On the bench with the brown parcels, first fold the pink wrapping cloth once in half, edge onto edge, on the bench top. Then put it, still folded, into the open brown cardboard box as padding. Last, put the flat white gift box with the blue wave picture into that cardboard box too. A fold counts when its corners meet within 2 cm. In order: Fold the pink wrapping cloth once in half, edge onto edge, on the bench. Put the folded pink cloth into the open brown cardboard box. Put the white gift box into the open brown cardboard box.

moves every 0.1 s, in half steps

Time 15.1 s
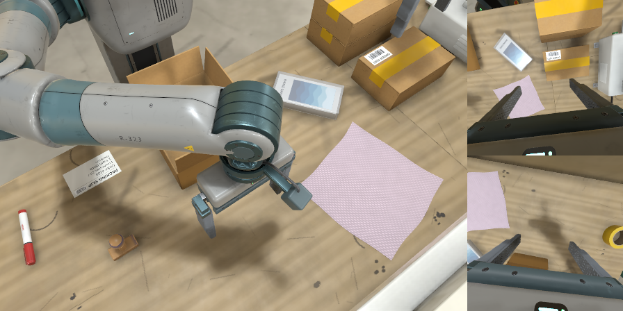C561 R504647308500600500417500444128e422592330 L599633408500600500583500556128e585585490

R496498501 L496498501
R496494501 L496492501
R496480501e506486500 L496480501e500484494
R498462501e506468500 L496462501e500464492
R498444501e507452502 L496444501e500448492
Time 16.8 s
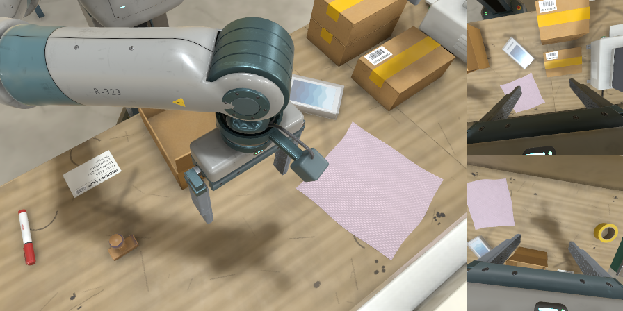C561 R504627307500600500417500444128e422572329 L599613408500600500583500556128e585564490

R502504506500492500497 L493504498500492500497
R509514510500484500491 L492516494500484500491
R518528518500472500500 L488534489500472500500
R526536524499464498494 L485546484500464500494
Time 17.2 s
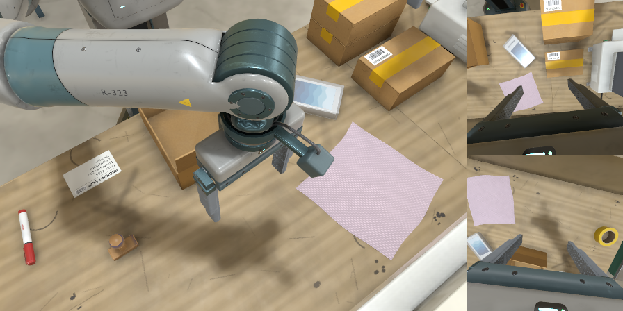C561 R505629309500600500422500437119e424574329 L599616407500600500578500563119e585565490

R529542529499456498500 L484554482499458498500
R532546530500454500494 L482556480499454498494
R532546530500452500500 L482558480500452500500
R532548530500454500494e535528504 L479558479498452501494e503510480
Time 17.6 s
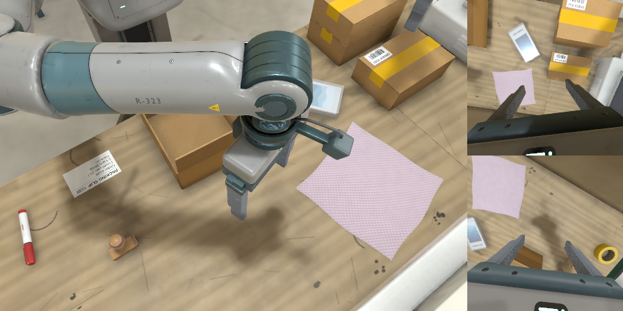C561 R511637314500600500442500419107e428579329 L596626403500600500558500581107e586567488

R532546530499454498500 L481558479498454501500e502508479
R531546528500454500493 L480558481500454500493e501508477
R530546531500452500500 L482558480500454500500e503510474
R532546530500452500494 L481558479500452500494
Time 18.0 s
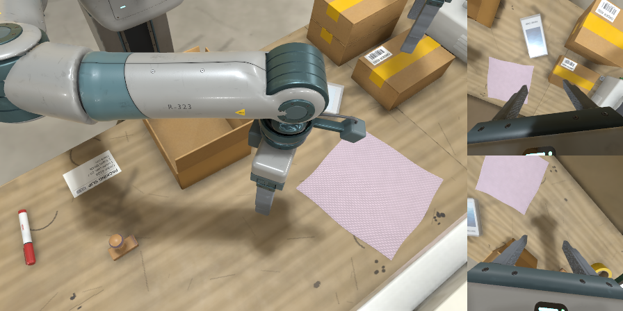C561 R517645319500600500467500406094e433583330 L593636400500600500533500594094e587569485

R532548530499452498500 L481560479498452501500
R532548530499452498494 L481558479498452501494
R532548530499452498500 L482558480498454501500
R532546530500454500494 L482558480499454498494e510532470
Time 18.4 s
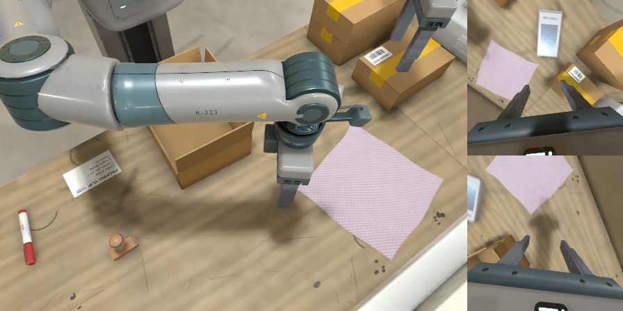C561 R523654324500600500495500400082e438589331 L591647396500600500505500600082e587571481

R534546530500454500500 L482560480499452498500e510536470
R534546531500454500494 L481560479500452500494
R532546530499452498500 L482558480498452501500
R532546530499452498494e536530516 L482558480498454501494
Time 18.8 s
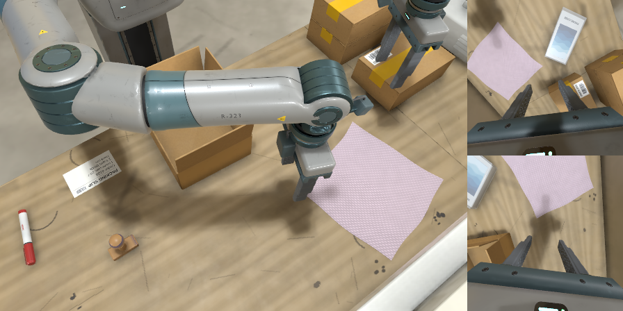C561 R529662328500600500520500402070e444594333 L588657393500600500480500598070e589576477

R529546529499452498500 L480556481499454498500
R532546530500452500493 L481558479500454500493
R532548530500454500500 L481558479500452500500e502528464
R534546530500454500495 L484560480498452501495
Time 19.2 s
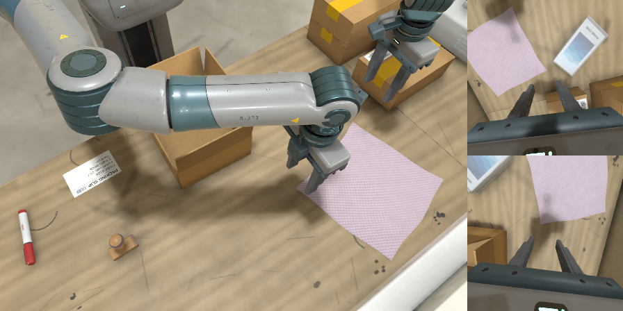C561 R536671334500600500550500414057e450599336 L585668389500600500450500587057e589579471

R531546528499456498500 L484556480498454499500
R529540527499458498500 L482550482499460498500e502530470
R521530521499468498500 L483538486500468500500
R513520515500476500500 L489526491500478500500
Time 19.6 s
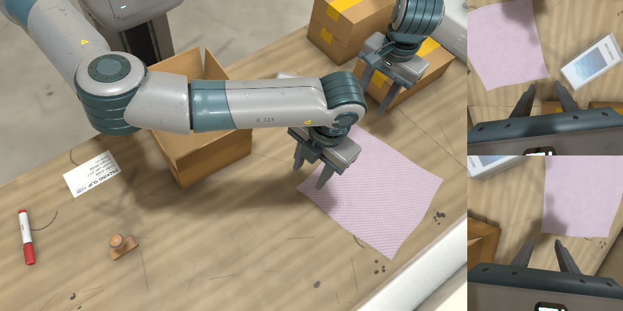C561 R541678338500600500569500427052e456605340 L583677386501600500431500573052e589584466

R506510507 L494514495
R501504504500494500497 L496504499500494500497
R497500503499500498497 L496498501500498500497
R496498501499500498500
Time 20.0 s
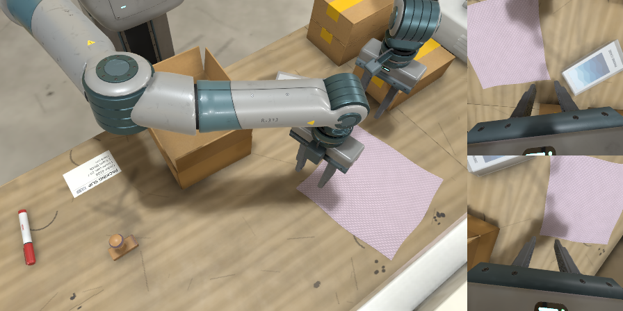C561 R543680339500600500574500433049e457606340 L582680385500600500426500567049e589585465

hold
hold
L498498501
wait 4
R494496502 L494496502
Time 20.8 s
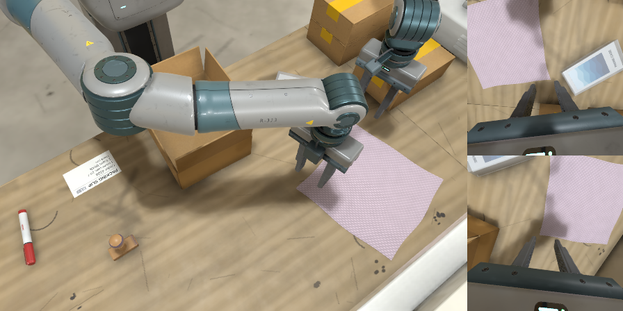C561 R542680339500600500574500433049e457606340 L582680385500600500426500567049e589585465

hold
R494494502
L496496501
hold
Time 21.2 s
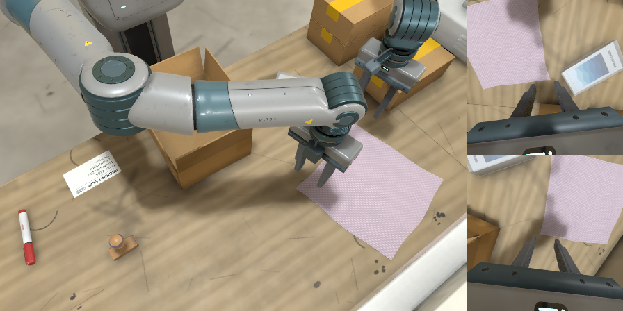C561 R542680339501600500574499433049e456606340 L582680385500600500426500567049e589585465

hold
R498522501 L498520501
R498548501e512526507 L500546500
R498576501 L500574500
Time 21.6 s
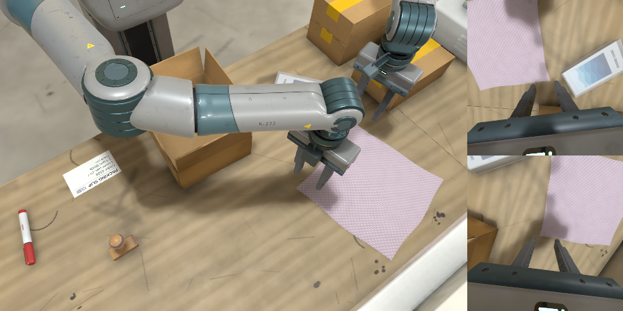C561 R542685339500600500574500433049e457608340 L582684385500600500426500567049e589586465

R500584500501500502500 L501584498
R501574502 L499574498
R499556502 L499556498498500499500e505544488
R496538501 L498538501e506538498
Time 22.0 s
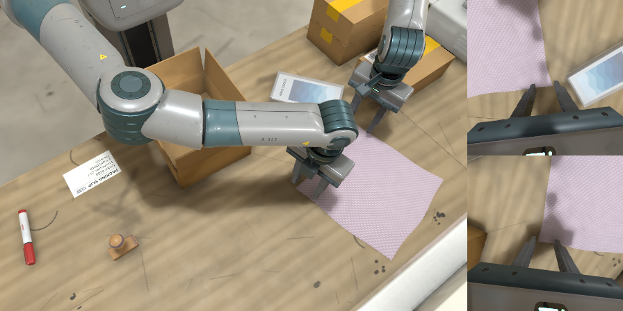C561 R543697339499600500574501433049e458615341 L583697384500600500426500567049e590593462

R496528501 L496530501e506540498
R496526501 L496526501
R498524501 L498524501
R498516501 L498516501
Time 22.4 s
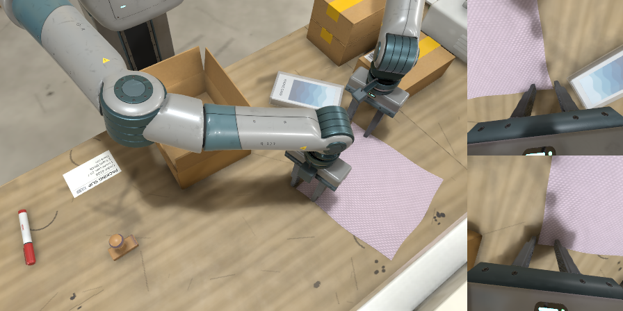C561 R543701339500600500574500433049e459618342 L582701384500600499426501567049e591599462

hold
R498510501500500500493 L498508501501500502493
hold
R496510501 L499508502502500501497
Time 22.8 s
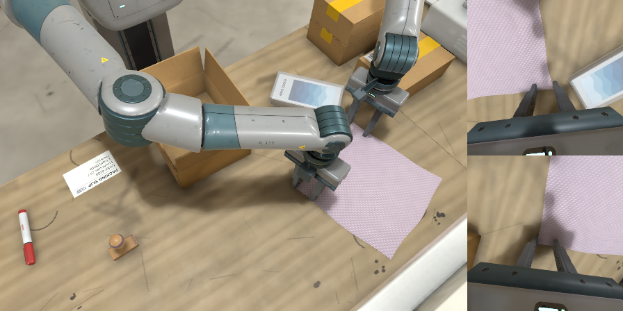C561 R543701339501600499574499433042e458618342 L583701384500600498426501567039e591599462

L499508502502502501490
hold
L497508503502500501509
hold
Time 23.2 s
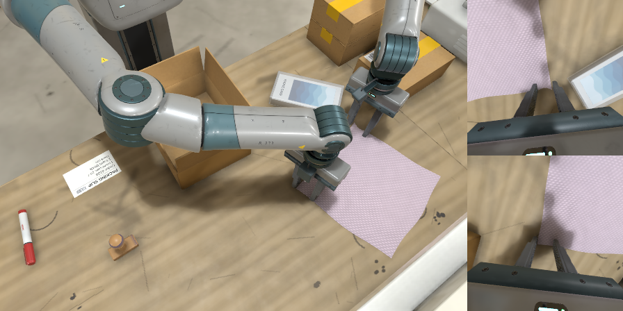C561 R543701339501600499574499433042e458618342 L583701384500600499426501567040e591599462

L497508503
hold
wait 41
R494510502502500501490 L499508502502500501492
hold
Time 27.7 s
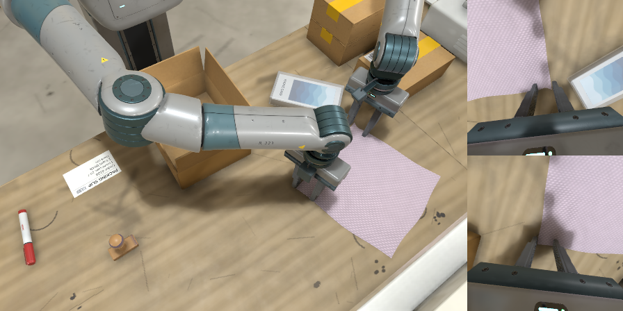C561 R543701339501600499574499433042e458618342 L583701384501600499426501567034e591599462

L497508505502500501497
L497508505502500499490
R494510502501500504490 L495508506502500499490
R494510502501500504490
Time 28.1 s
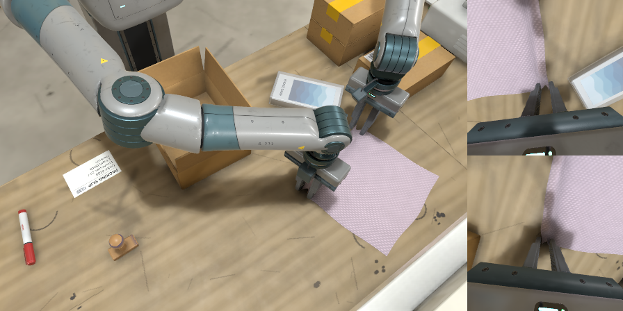C561 R543701339501600500574499433023e458618341 L583701384501600499426502567022e591599462

R494510502501500504490 L497508505502500501492
R494510502501500502490
R492510502501500502494 L497508505502500501493
L497508505502500501493
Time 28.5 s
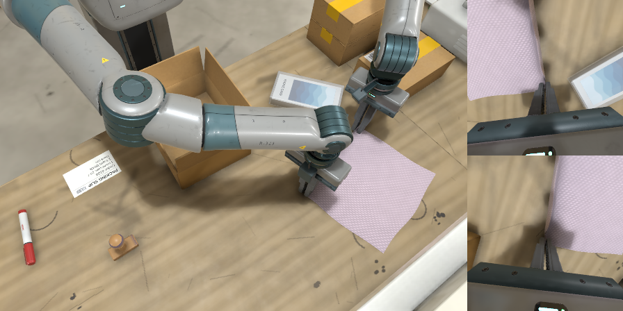C561 R543701339501600499574499433006e458618342 L583701384501600498426502567005e591599462

R492510502501500502495
L497510505502500501495
hold
hold
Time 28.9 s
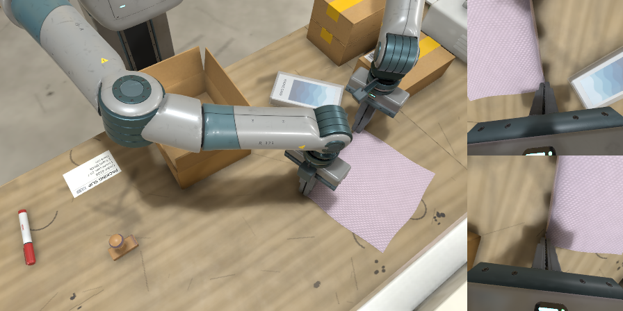C561 R543701339501600499574499433002e458618342 L583701384500600498426501567002e591599462

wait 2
R490490503501500504500 L496488507504502499500
R487470506 L491468511
R483446511501498504500 L484446517504502499500
R475432520e488456487 L475432522
